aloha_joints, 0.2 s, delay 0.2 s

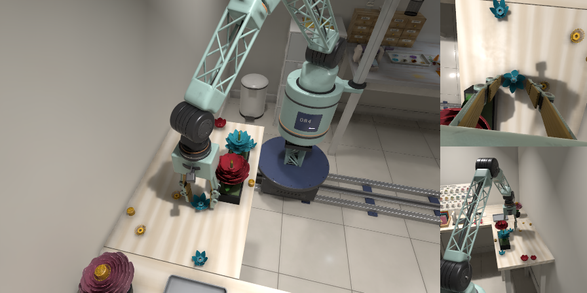R joints 27 47 88 0 45 -24, 804 -393 42, 0 0 -100, -5 -100 0, 77. Torso joints 22. Base. Camera 1278 -208 788, -69 -17 -70, -23 97 0
[0.470, 0.819, 1.536, 0.000, 0.791, -0.418, 0.43, 0.022, 0.000, 0.000, 0.000]

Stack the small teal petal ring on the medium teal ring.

[0.468, 0.819, 1.536, 0.000, 0.788, -0.416, 0.40, 0.022, 0.000, 0.000, 0.000]
